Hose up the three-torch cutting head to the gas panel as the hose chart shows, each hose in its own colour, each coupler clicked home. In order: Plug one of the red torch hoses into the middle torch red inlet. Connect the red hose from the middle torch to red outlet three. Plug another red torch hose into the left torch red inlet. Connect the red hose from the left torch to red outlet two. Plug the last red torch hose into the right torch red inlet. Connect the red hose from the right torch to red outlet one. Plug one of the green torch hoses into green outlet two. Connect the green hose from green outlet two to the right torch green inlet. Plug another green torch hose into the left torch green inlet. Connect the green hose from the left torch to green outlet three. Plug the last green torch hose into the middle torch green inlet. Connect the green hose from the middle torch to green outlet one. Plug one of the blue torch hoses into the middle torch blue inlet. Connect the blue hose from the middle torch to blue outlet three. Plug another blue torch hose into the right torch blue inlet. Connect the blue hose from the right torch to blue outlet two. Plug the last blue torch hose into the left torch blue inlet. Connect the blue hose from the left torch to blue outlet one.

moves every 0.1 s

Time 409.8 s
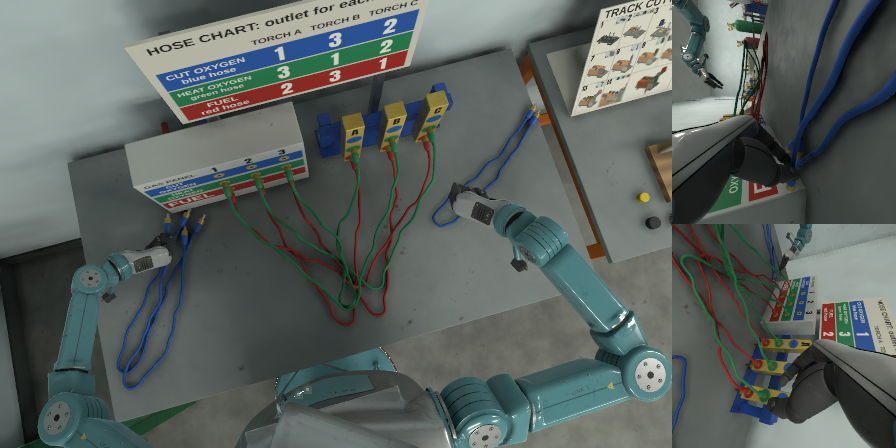C579 R569751313513577563402500521010t515529624i515565625m506543575e630724225 L394802295503571570400504500000t516462626i516444627m507456565e376746199

L525461484499501500500m500499498
L530458488e487474485
L532457490499502500500m500499499
L534458490
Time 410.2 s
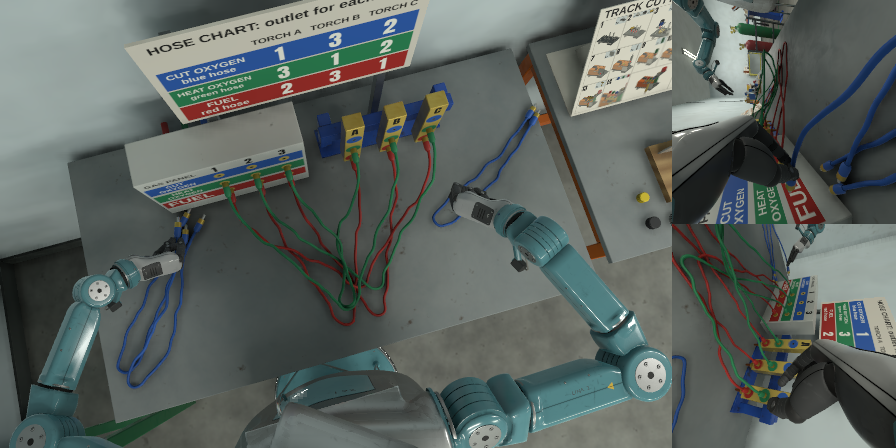C579 R569751313513577563402500521010t515529624i515565625m506543575e630724225 L405787290503572570400503501000t516462626i516444627m507455563e370736191

L536459490499501501500
L539462492499501501500
L542465495
L545470499499501500500e502486516
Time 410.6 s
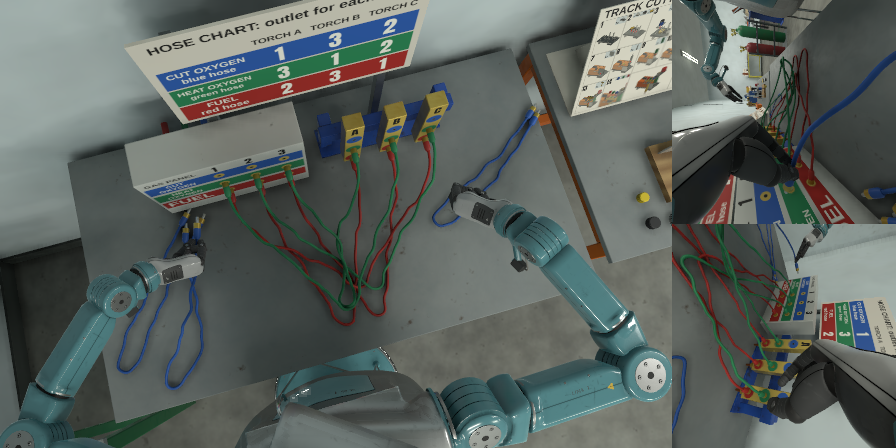C579 R569751313513577563402500521010t515529624i515565625m506543575e630724225 L424769287503572569400502502000t516462626i516444627m507455563e369729191

L548476503499502500500e505487524
L551486506e509491530
L553496508499501500500
L553502511499501500500
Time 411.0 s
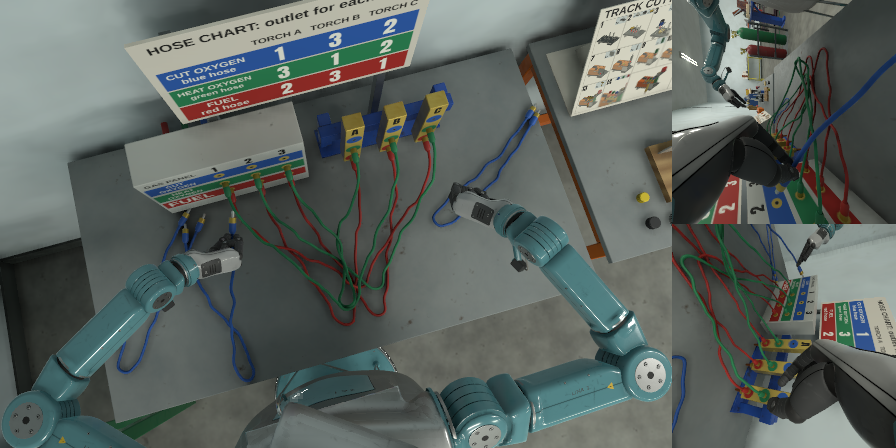C579 R569751313513577563402500521010t515529624i515565625m506543575e630724225 L445764290504573568400501504000t516462626i516444627m507455563e373725204

L552504513499501500500
L550504514499501500500
L549500516499501500500e529500539
L549496518e533497539
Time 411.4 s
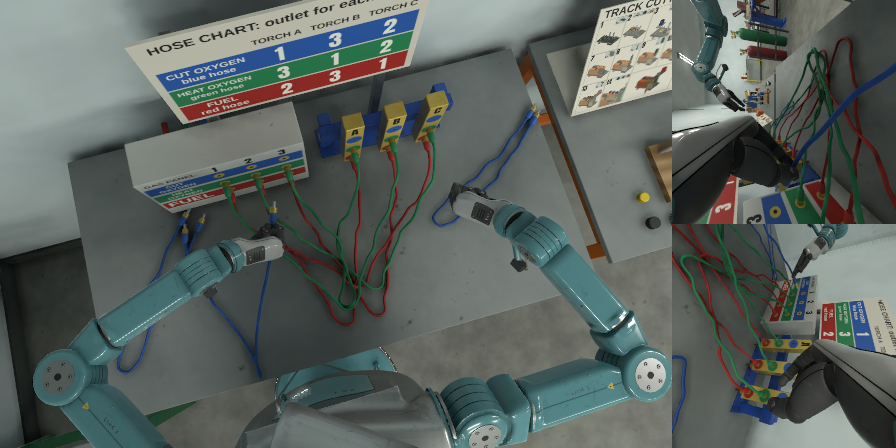C579 R568751313513577563402500521010t515529624i515565625m506543575e630724225 L466765296504574567400501506000t516462626i516444627m507455563e383725221

L549493519500501500500e535495537
L547491519499501500500
L543489518
L528492511500501500500
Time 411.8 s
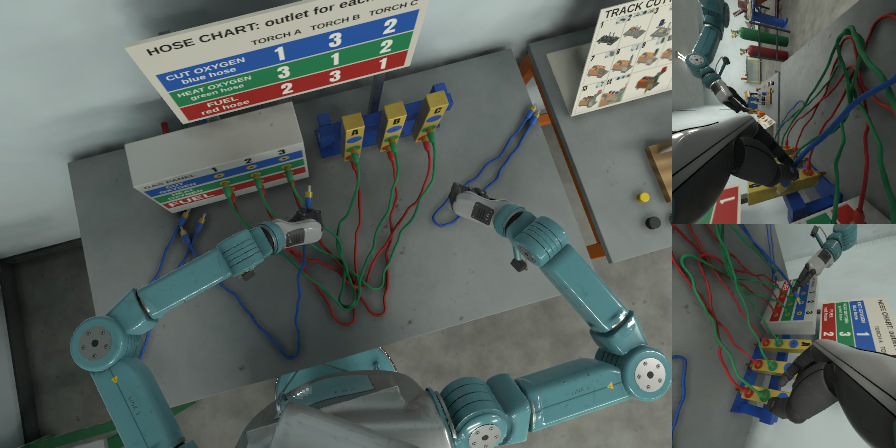C579 R569751313513577563402500521010t515529624i515565625m506543575e630724225 L483762303505575566400501507000t516462626i516444627m507455563e398723235

L511497504
hold
hold
hold
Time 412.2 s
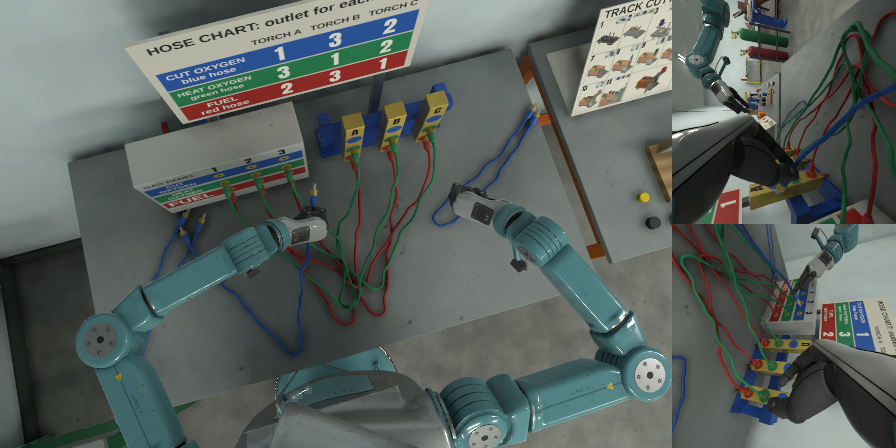C579 R568751313513577563402500521010t515529624i515565625m506543575e630724225 L486761304505575566400501507000t516462626i516444627m507455563e401723237

hold
hold
B500497500
B500488500
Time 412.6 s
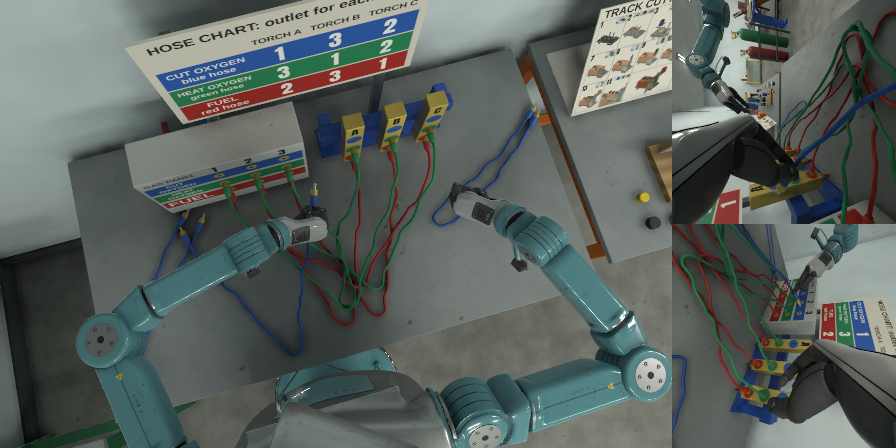C579 R569751314513577563402500521010t515529624i515565625m506543575e630724225 L487761304505575566400501507000t516462626i516444627m507455563e401723237

B500475499
B500461499
L503500501500499501500 B500451499
B500444498
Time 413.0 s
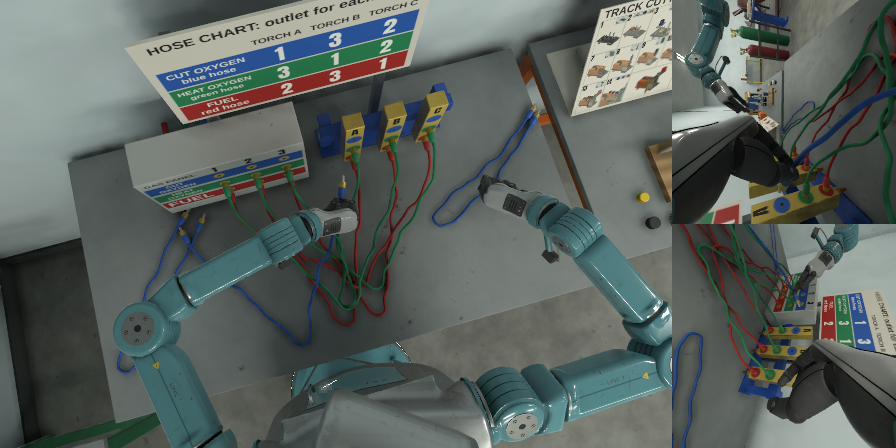C579 R587751319513577563402500521010t515529624i515565625m506543575e645724230 L505761310505575566400500507000t516462626i516444627m507455563e416723241

B500440498
B500441499
B500445499
B500452498
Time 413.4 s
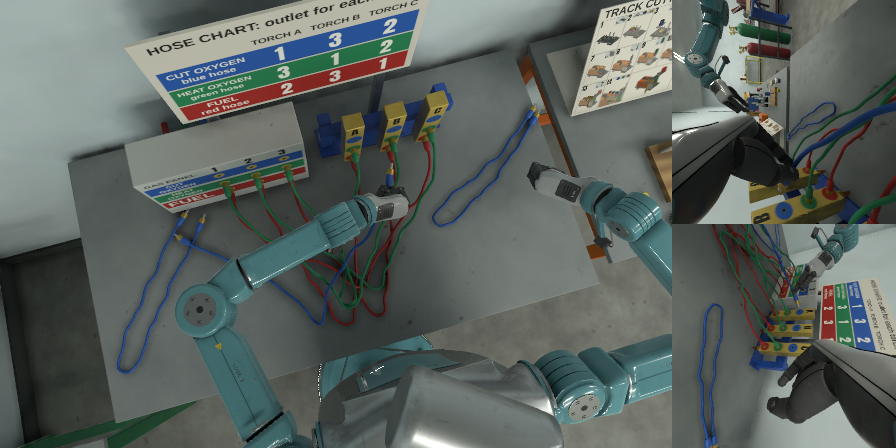C579 R613751325513577563402500522010t515529624i515565625m506543575e670724236 L530761317505575566400500507000t516462626i516444627m507455563e441723249

B501461499
B501474499
B500488500
hold
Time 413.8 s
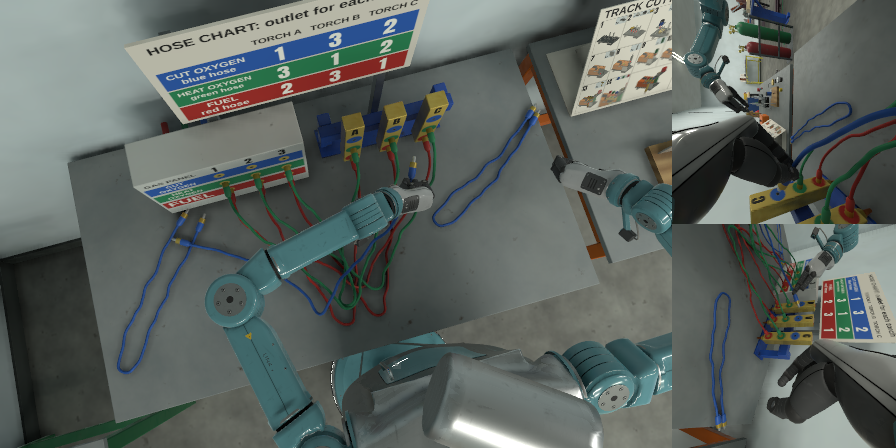C579 R623751328513577563402499522010t515529624i515565625m506543575e683724239 L540761320505575566400500508000t516462626i516444627m507455563e454723253

hold
hold
hold
hold
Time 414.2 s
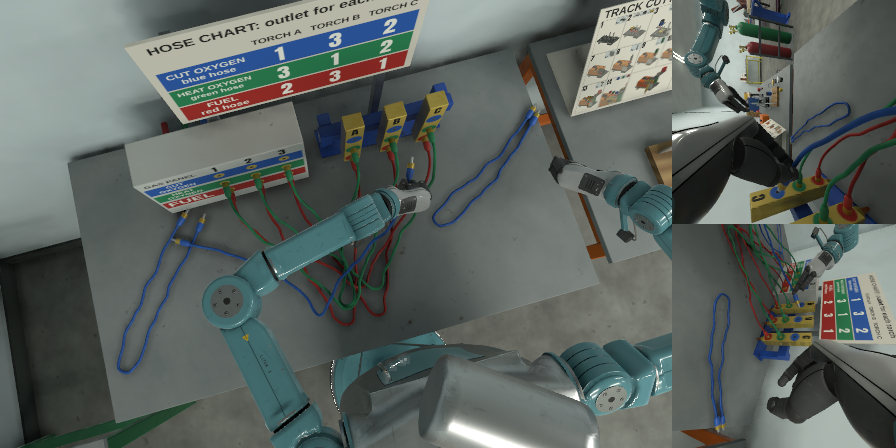C579 R622751328514577563402500522010t515529624i515565625m506543575e682724239 L539761320505575566400500508000t516462626i516444627m507455563e453723253

hold
hold
hold
L506499503
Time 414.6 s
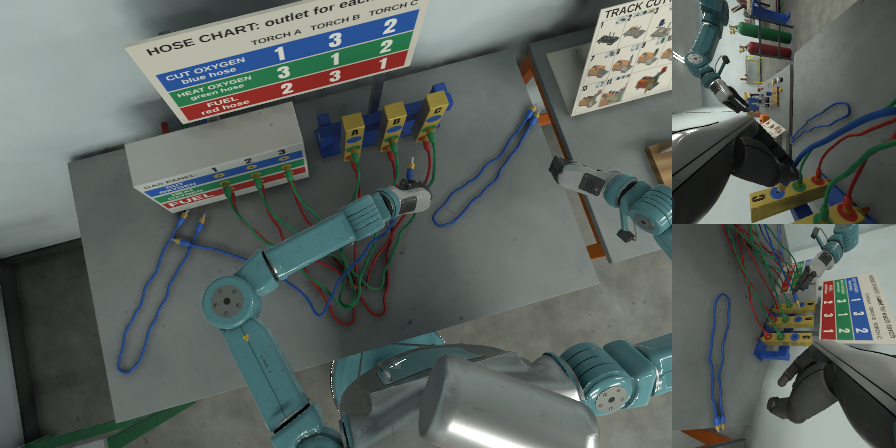C579 R622751328514577563402500522010t515529624i515565625m506543575e682724239 L539761320505575566400500508000t516462626i516444627m507455563e453723253

L510497505
L508492504499498500500
L502487501499495500500
L497487507498490500500
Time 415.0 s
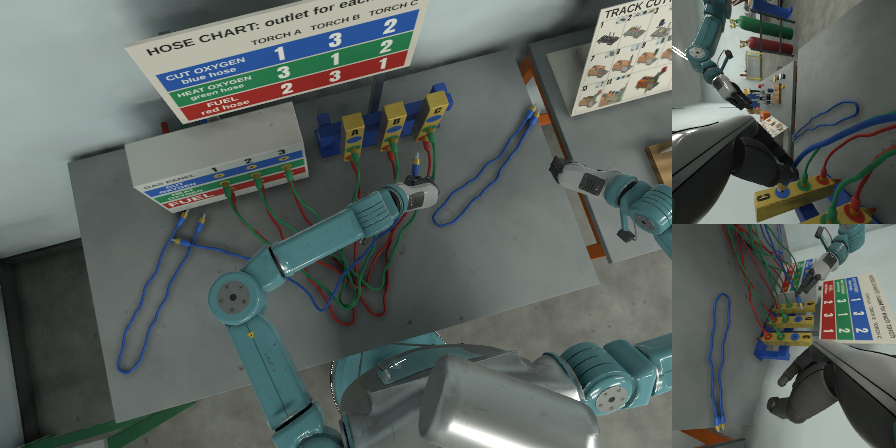C579 R622751328514577563402500522010t515529624i515565625m506543575e682724239 L542758321503575566400500504000t516462626i516444627m507455563e456721255

L494491516497487500500
L493502524497486500500
L493513526497486500500
L494517523498489500500t504464483
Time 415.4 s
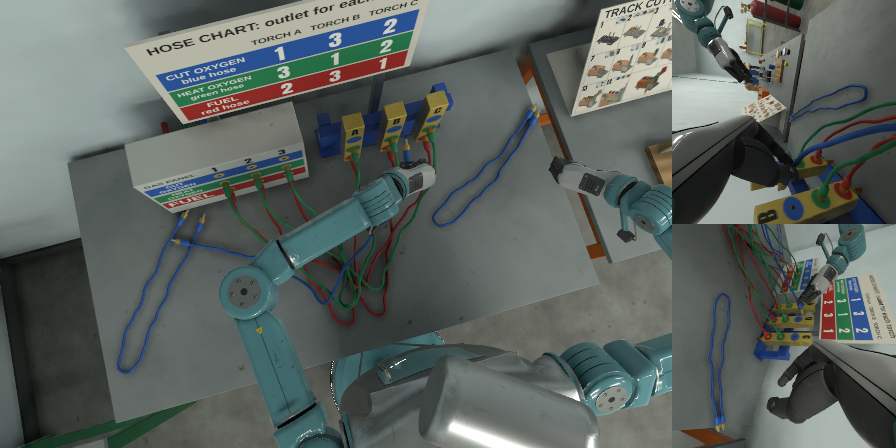C579 R622751328514577563402500522010t515529624i515565625m506543575e682724239 L538760331489579561401500483000t516462626i516444627m507455563e461721257

L494514519499493500500
L496510512
L497507507
L499503503
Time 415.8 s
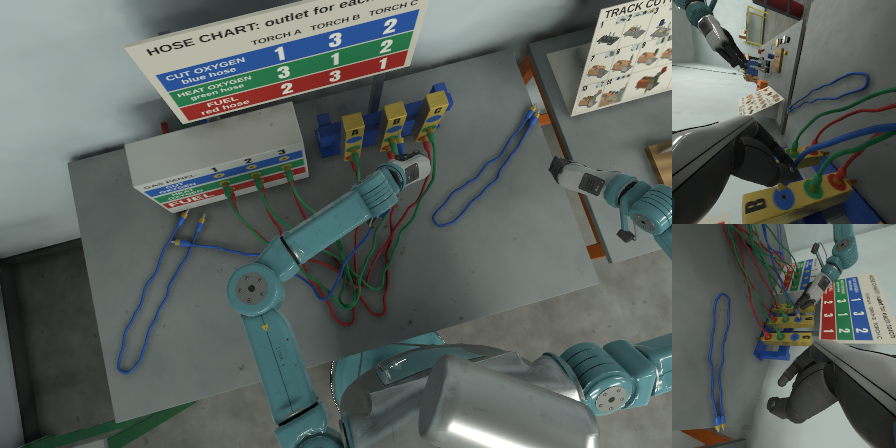C579 R622751328514577563402500522010t515529624i515565625m506543575e682724239 L536764335487579560402500479000t516462626i516444627m507455563e463723258

hold
L500500500
hold
hold
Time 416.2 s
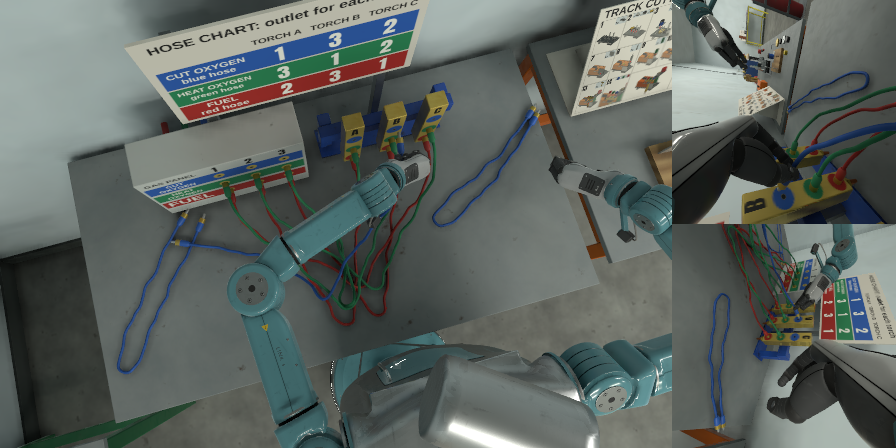C579 R622751328514577563402500522010t515529624i515565625m506543575e682724239 L536764336487579560402500479000t516462626i516444627m507455563e464723258

hold
L497503501
L495506502
L495506503
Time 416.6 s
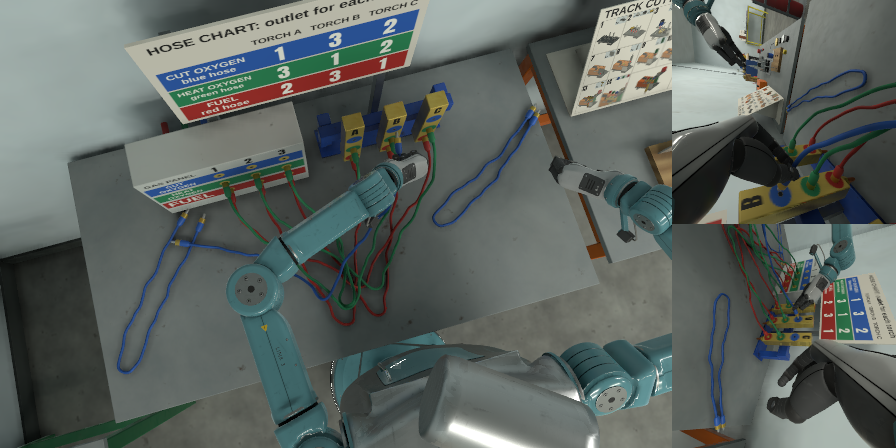C579 R622751328514577563402500522010t515529624i515565625m506543575e682724239 L535765336487579560402500479000t516462626i516444627m507455563e463724258

L496503504
L498501505
L499499506
L499499506
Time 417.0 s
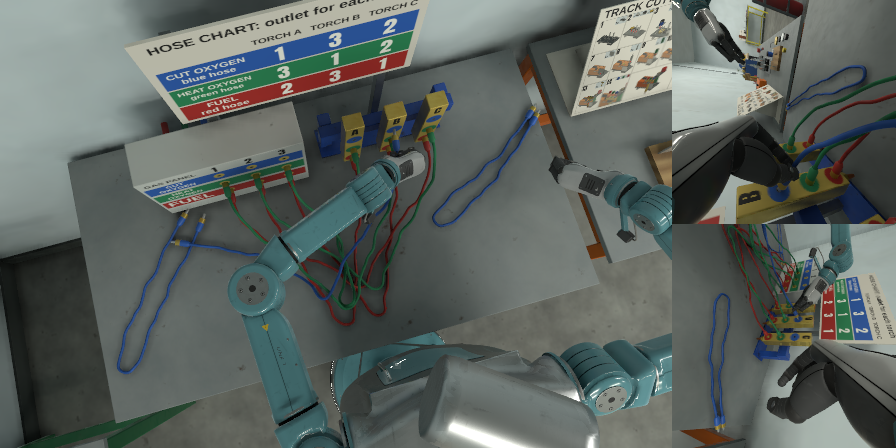C579 R622751328514577563402500522010t515529624i515565625m506543575e682724239 L534766338487579560402500479000t516462626i516444627m507455563e464724258

L499500506
hold
hold
hold
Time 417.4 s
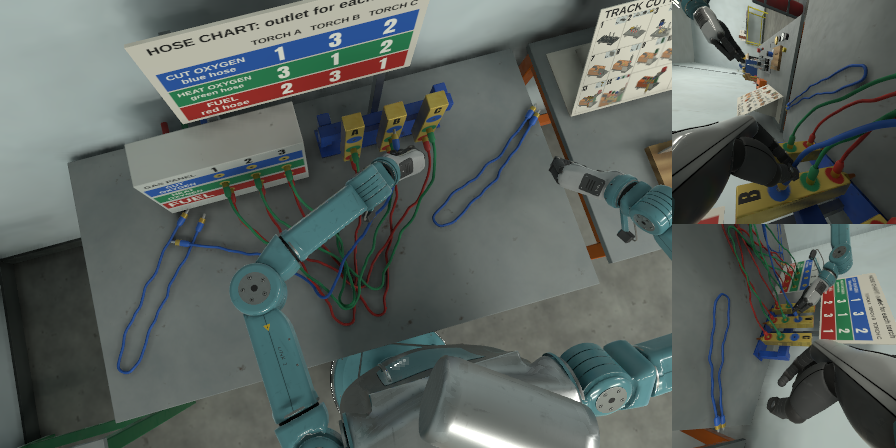C579 R622751328514577563402500522010t515529624i515565625m506543575e682724239 L534766339487579560402500479000t516462626i516444627m507455563e464725259

L501497504495496498500
L502494506490492497500
L503492507488491497500
L502493507489491497500
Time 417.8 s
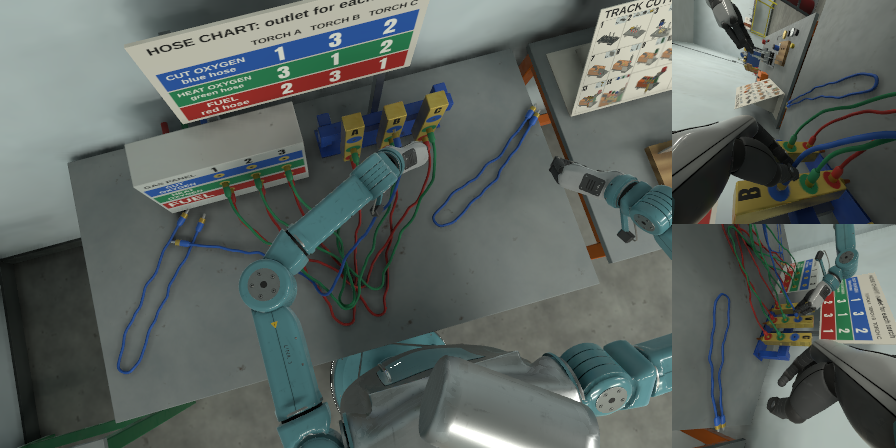C579 R622751328514577563402500522010t515529624i515565625m506543575e682724239 L535764340485587547405500470000t516462626i516445627m507455563e469723260

L500495509
L497498511498498499500
L495499511
L494499512t502469486i505530486
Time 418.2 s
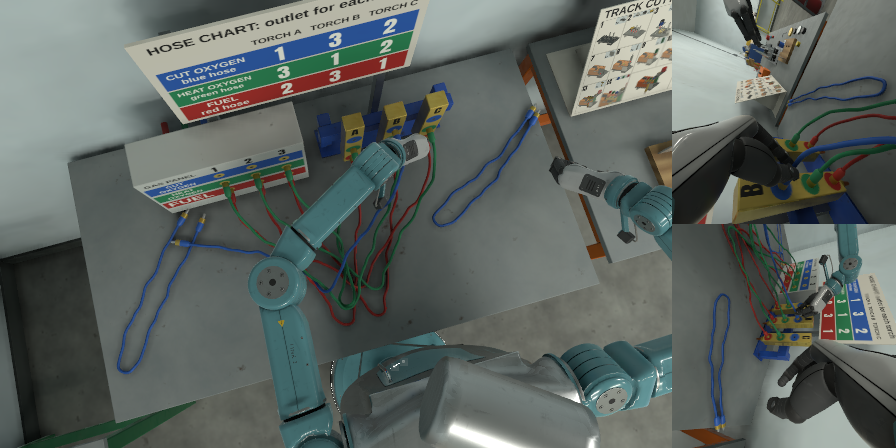C579 R622751328514576563402500522010t515529624i515565625m506543575e682724239 L535763342486589542405500468000t516462626i517445627m507455563e473722262

L494500511t502474489i504525489m500500501
L495500508t501479492i503520492m500500502e501495501
L497500501t500484495i502514495m500501503e496495499
L499500496t500488496i501511496m500501504
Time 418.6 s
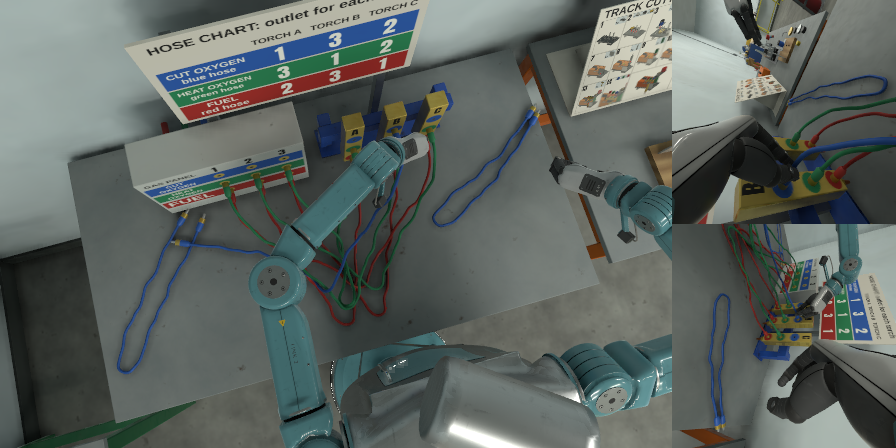C579 R622751328514577563402500522010t515529624i515565625m506543575e682724239 L535763343485589543405500467000t516463626i516445627m507455565e473721262

L499500496m500501504
Lt500487496i501512496
L500500499t500486496i502514496m500500502
Lt501485495i503515495
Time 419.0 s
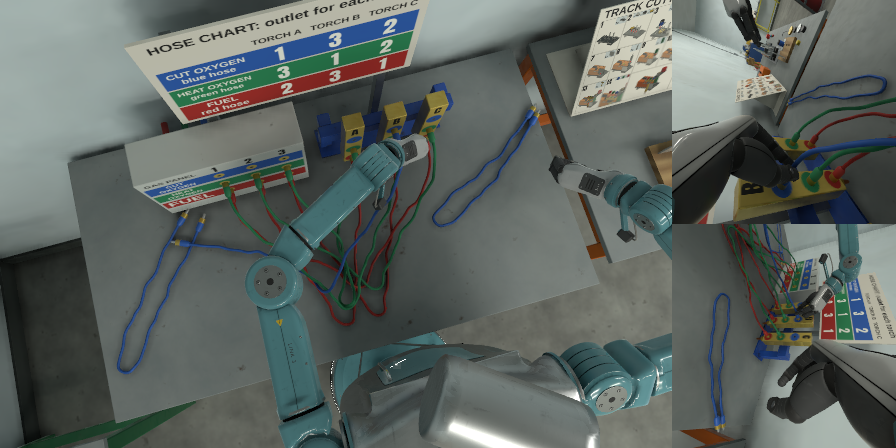C579 R622751328514577563402500522010t515529624i515565625m506543575e682724239 L535763342485589543406500467000t515463626i516445627m507456569e472721261

Lt501483495i503516495m500500499
Lt501482494i503516494m500500498
L500500498t501480493i503517493m500500497
L500500497t501479493i503518493m500499498
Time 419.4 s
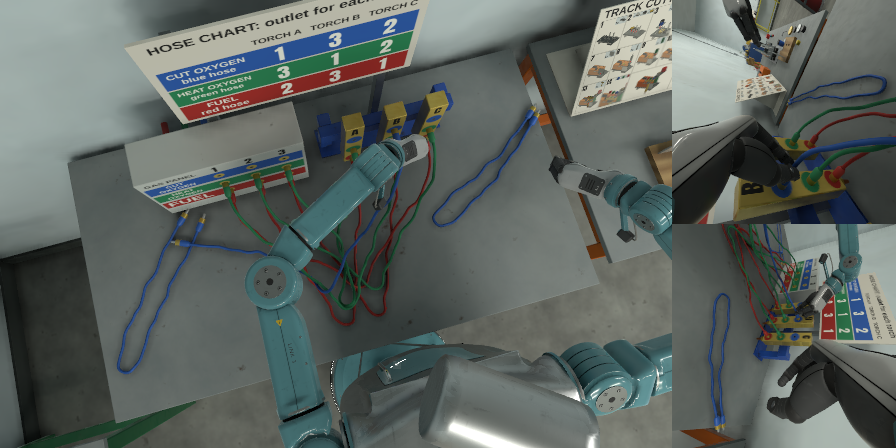C579 R622751328514577563402500522010t515529624i515565625m506543575e682724239 L535763342485589543406500467000t517462626i519444627m507456567e472721261

L501500497t500479492i502520492
Lt499478492i499521492
Lt497476491i496522491
hold
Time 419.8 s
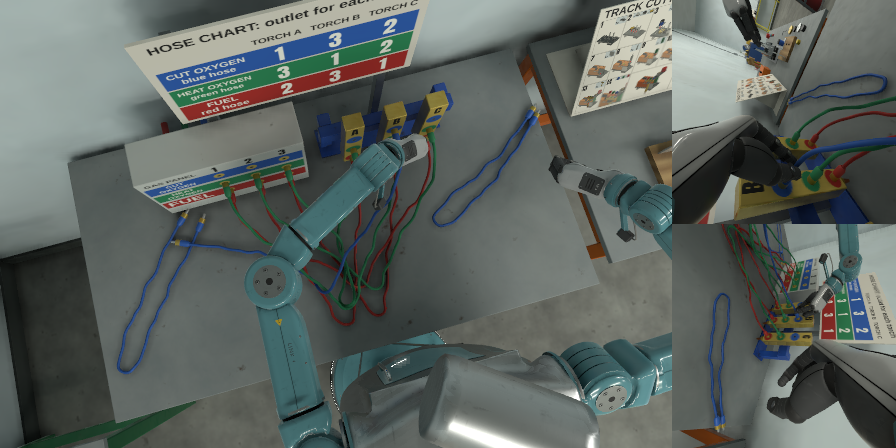C579 R622751328514577563402500522010t515529624i515565625m506543575e682724239 L535763342485589544406500467000t519463626i522446627m507455566e471721261

Lt499474490i498523490
hold
L500500499t501481493i501516493m500501502
L499500501t500496497i499502498m500501505
Lt500507498i498492498m500501508
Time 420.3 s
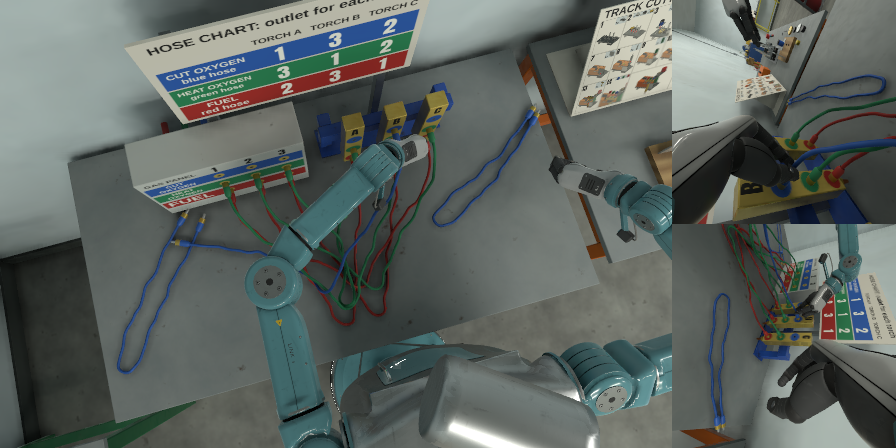C579 R622751328514577563402500522010t515529624i515565625m506543575e682724239 L535764342485589543406500467000t516462626i517444627m507456568e472721261

Lt499509499i497491499
L501499500t500510499i498491499m500500503
Lt500505500i499495500m500500501
Lt500501500i500499500
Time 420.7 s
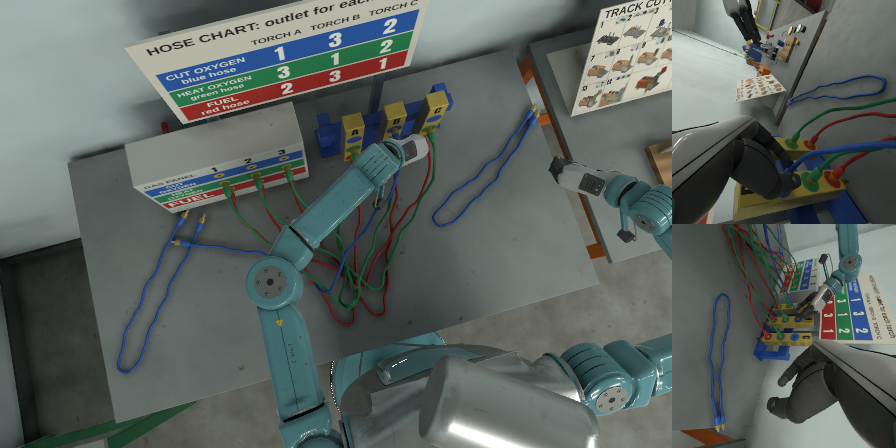C579 R622751328514577563402500522010t515529624i515565625m506543575e682724239 L535763342485589543406500467010t515471624i515436625m507457574e472721261

hold
hold
L501494497
L501487494
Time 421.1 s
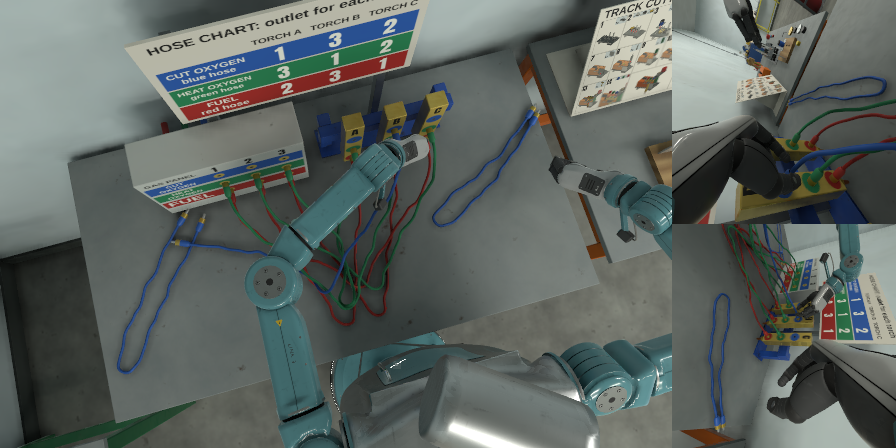C579 R622751328514577563402500522010t515529624i515565625m506543575e682724239 L535762341485589543406500467010t515471624i515435625m507457574e472721261

L494477486501498500500
L483472479501495500500
L464479475501492501500
L449490475502489501500e451490475
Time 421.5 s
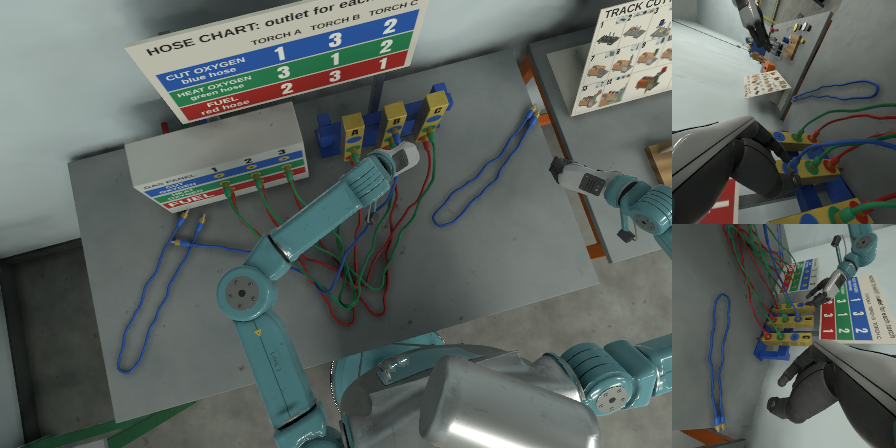C579 R622751328514577563402500522010t515529624i515565625m506543575e682724239 L525753332481588544409500459010t515471624i515435625m507457574e461715257

L441499477503487501500t501495499i501504499m500500499e450495470
L439503479502487501500t500499500i500501500m499500500e455499468
L440503479502487501500t500496499i500503499
L442501478502487501500t501494498i501506498m500500498
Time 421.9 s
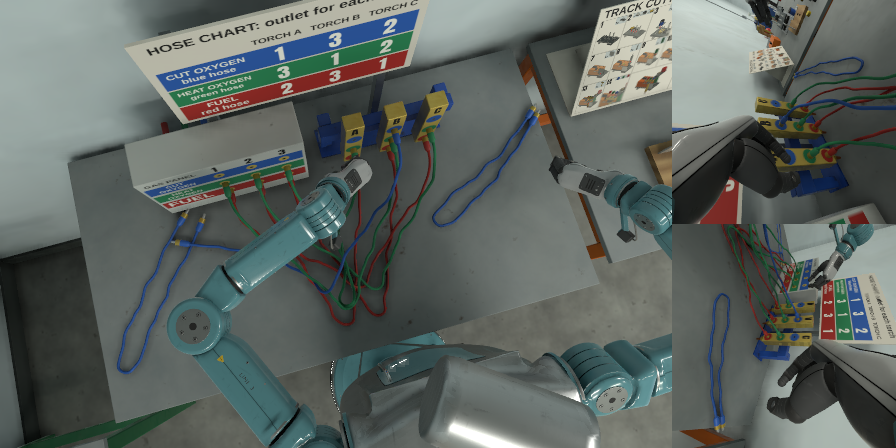C579 R622751328514577563402499522010t515529624i515565625m506543575e682724239 L499753323471586543418502443006t515468624i516438625m506457574e441714244

L442500477502487502500t500501500i500499500m500500501
L441499477502487502500t500503501
L440501477502487502500i499496502
L439503478502488502500e474501455
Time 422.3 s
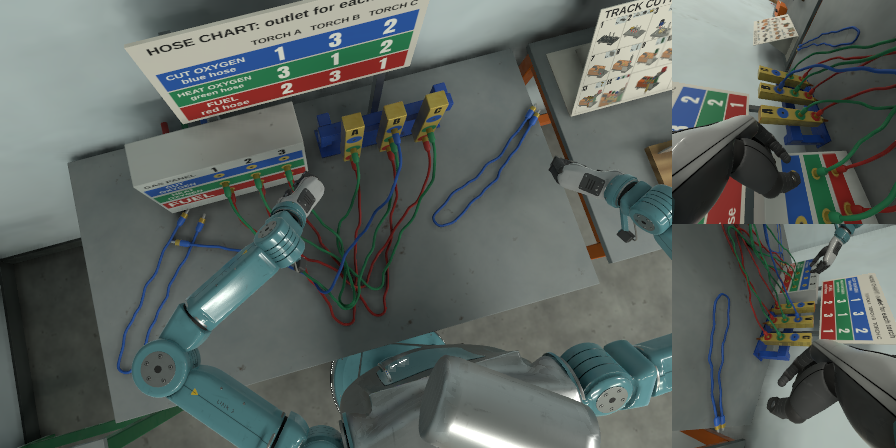C579 R622751328514577563402500522010t515529624i515565625m506543575e682724239 L474753313462583540430502428008t515469624i516436625m506457575e428716227

L439508478502488502500e478502455
L440513478502487502500e482505456
L442517479502487503500e487507460
L444519481502487503500
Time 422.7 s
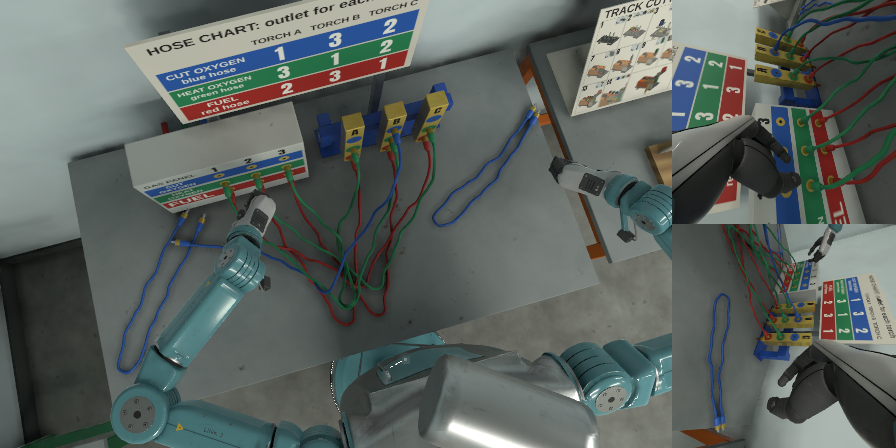C579 R622751328514577563402500522010t515529624i515565625m506543575e682724239 L449759304452581535444503417008t515470624i515436626m506457575e420718208

L448524482502487503500
L451530484502487503500
L455538486501487503500
L459545487501487502500
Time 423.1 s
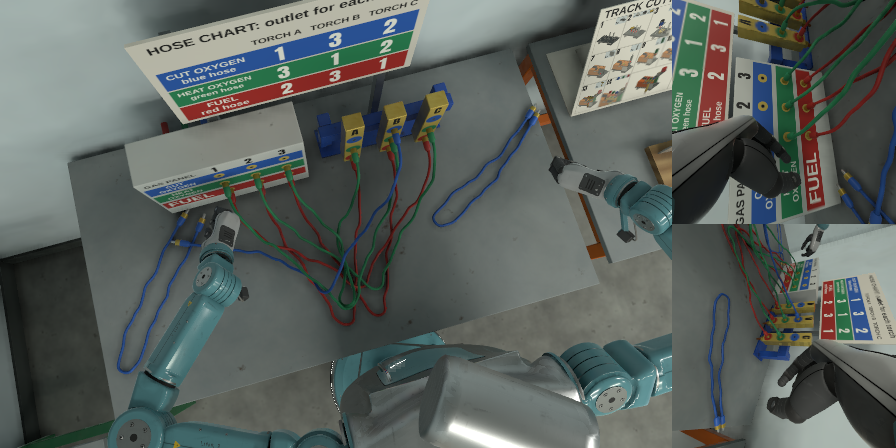C579 R622751328514577563402500522010t515529624i515565625m506543575e682724239 L428772297443578527461503408008t515470624i515436626m506457575e418722197

L459548487502487503500
L460548487502487503500
L470543490501488503500
L482537495501489503500
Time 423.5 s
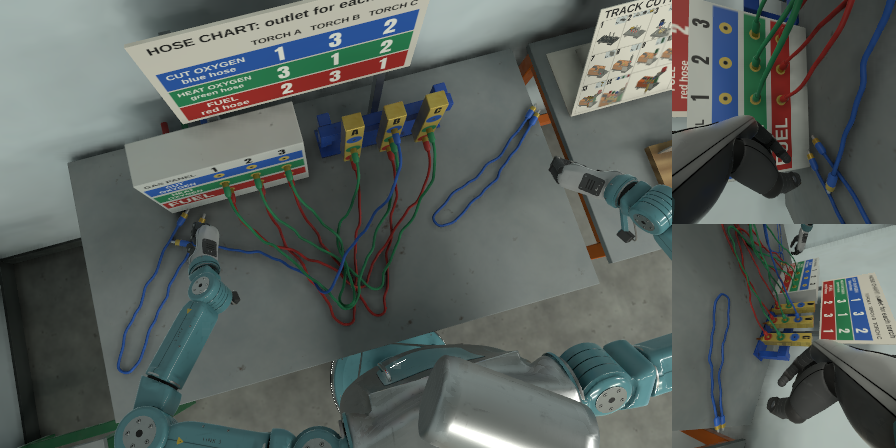C579 R622751328514577563402500522010t515529624i515565625m506543575e682724239 L413791292436575517478504403008t515470624i515436626m506457575e418728195

L493527499501491502500e503511513
L498518500501494502500e502506511
L500508501e501503506
hold
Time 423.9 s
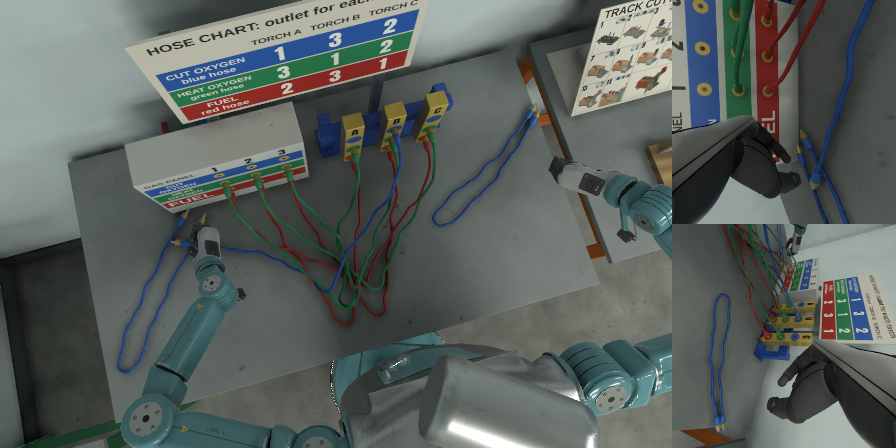C579 R622751328514577563402500522010t515529624i515565625m506543575e682724240 L412798292434574514485505401008t515470624i515436626m506457575e419731199

L500500500
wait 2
L497509500t500499500i500501500
L495519500
L495526500
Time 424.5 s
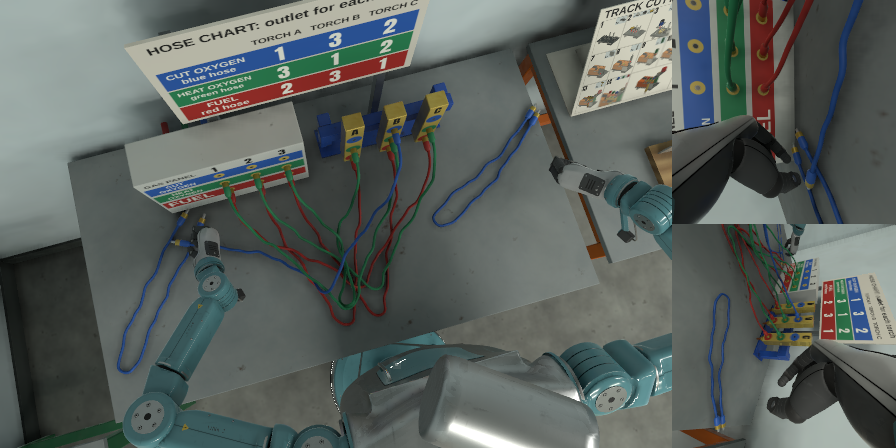C579 R622751328514577563402500522010t515529624i515565625m506543575e682724239 L411800292434574514485504401008t515470624i515437626m506457575e420733200

L496527500
L498521500
L500512500500500499500
L501505501
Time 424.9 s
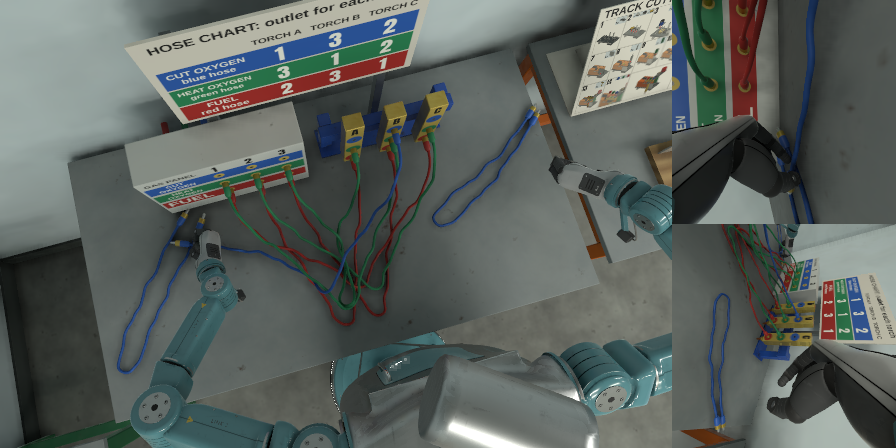C579 R622751328514577563402500522010t515529624i515565625m506543575e682724239 L410810292434574514485505401007t515469624i515438626m506457575e421737202

L500503500
Li500499500
Lt500497500i501503500
Lt500495500i501505500
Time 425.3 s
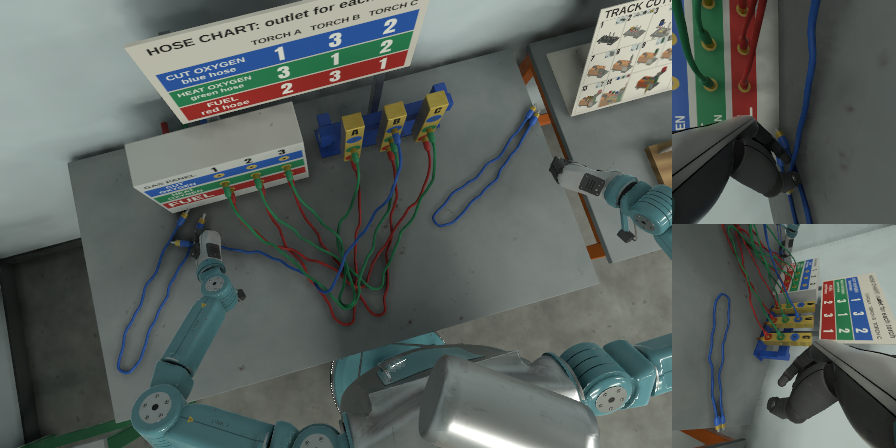C579 R622751328514577563402500522010t515529624i515565625m506543575e682724239 L410810292434574514485505401007t515469624i515438625m506457575e421737202

hold
Lt500495500i501507500
Lt500496500i501507500
Lt500496500i501508499
